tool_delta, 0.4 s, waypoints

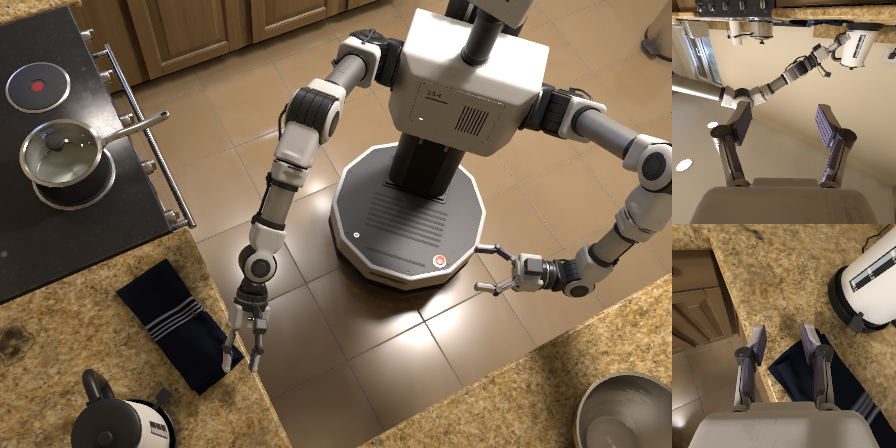R -94 1332 288, -14 58 -81, -94 -34 -8, 44. L 414 1286 499, -100 0 9, -9 0 -100, 77. Camera 2317, 7 91 42, 100 -8 0

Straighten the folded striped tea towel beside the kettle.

R444522470544504516494 L500500501
